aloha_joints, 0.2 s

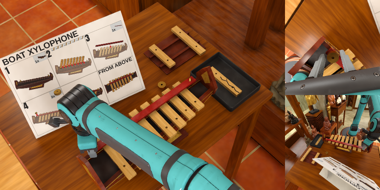R joints -19 8 95 0 76 131, 705 219 136, 1 1 -100, 93 -38 0, 40. Camera 160 292 1140, 52 -24 -82, -49 -87 -5
[-0.326, 0.145, 1.652, 0.006, 1.332, 2.284, 0.36]

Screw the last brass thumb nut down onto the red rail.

[-0.326, 0.145, 1.635, 0.002, 1.354, 2.289, 0.36]
